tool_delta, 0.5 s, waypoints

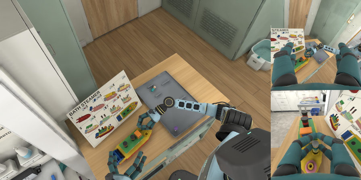R -35 1139 455, -78 39 -49, -54 0 84, 0, tips 19 -3 131, 19 8 131, -19 13 131, -19 -15 131. L -81 818 200, 20 18 96, 92 -38 -12, 112, tips 19 66 131, 19 -66 131, -19 -66 131, -19 66 131. Base. Camera 1241, -5 85 53, 100 6 0

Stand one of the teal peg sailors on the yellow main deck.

R491500505500500500500t500509495i500485493m500486494r500514494 L500500500 B500500500
